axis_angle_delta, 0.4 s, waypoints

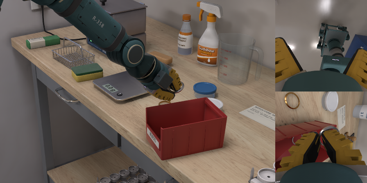R 736 -68 1036, 71 1 -71, 71 1 71, 3. L 484 256 1248, 0 0 -100, 0 -100 0, 87. Camera 78 -866 1551, 51 73 -45, 82 -57 0

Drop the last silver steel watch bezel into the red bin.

right position: 1.6 -5.3 -0.8; rotation: 0.20 0.98 -0.06 0.8; gripper: 0.0
left gripper: 8.7
